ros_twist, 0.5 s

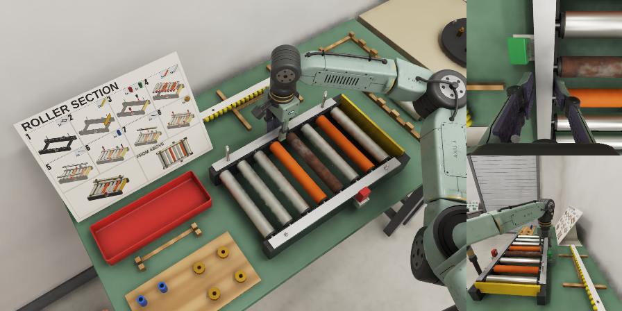R 730 33 928, 0 0 -100, -100 0 0, 32. Base. Camera 236 486 1815, 46 -29 -84, -55 -84 -2

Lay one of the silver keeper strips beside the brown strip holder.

twist: {linear: {x: -0.001, y: -0.001, z: 0.000}, angular: {x: 0.00, y: 0.00, z: 0.00}}
gripper: {position: 0.012}
cmd_vel: {linear: {x: 0.000, y: 0.000}, angular: {z: 0.000}}
